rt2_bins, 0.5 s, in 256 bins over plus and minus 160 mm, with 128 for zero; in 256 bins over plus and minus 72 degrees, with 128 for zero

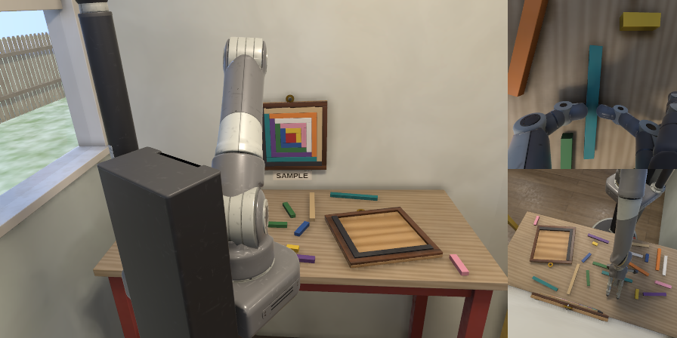R 450 396 863, 0 17 -99, 83 55 9, 13, tips 0 -20 158, 30 125 157, 0 17 160, -30 125 157. Base. Camera -383 -481 1573, 66 63 -40, 67 -74 -6

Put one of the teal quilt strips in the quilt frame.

0 128 128 133 128 128 128 255 128 128 127 128 122 133 128 126 126 128 122 133 128 128 128
